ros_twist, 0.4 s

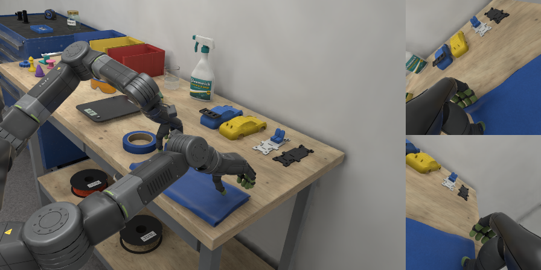R 734 138 43, 24 16 -96, 79 54 29, 41, tips 15 19 124, 21 74 125, 4 75 125, -13 74 122, -27 77 109. L 544 305 42, -6 -6 -100, -66 -75 9, 40, tips 15 -19 124, 21 -75 126, 4 -74 125, -12 -75 122, -28 -77 109. Camera 632 -619 595, 1 88 -47, 100 3 8

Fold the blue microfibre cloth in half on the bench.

right_twist: {linear: {x: 0.000, y: 0.000, z: 0.000}, angular: {x: 0.00, y: 0.00, z: 0.00}}
right_gripper: {position: 0.041}
right_thumb: {thumb_x: 0.000, thumb_y: 0.000, thumb_z: 0.000}
right_index: {index_x: 0.000, index_y: 0.000, index_z: 0.000}
right_middle: {middle_x: 0.000, middle_y: 0.000, middle_z: 0.000}
right_ring: {ring_x: 0.000, ring_y: 0.000, ring_z: 0.000}
right_little: {little_x: 0.000, little_y: 0.000, little_z: 0.000}
left_twist: {linear: {x: 0.009, y: 0.013, z: 0.009}, angular: {x: 0.26, y: -0.23, z: 0.00}}
left_gripper: {position: 0.040}
left_thumb: {thumb_x: 0.000, thumb_y: 0.000, thumb_z: 0.000}
left_index: {index_x: 0.000, index_y: 0.000, index_z: 0.000}
left_middle: {middle_x: 0.000, middle_y: 0.000, middle_z: 0.000}
left_ring: {ring_x: 0.000, ring_y: 0.000, ring_z: 0.000}
left_little: {little_x: 0.000, little_y: 0.000, little_z: 0.000}
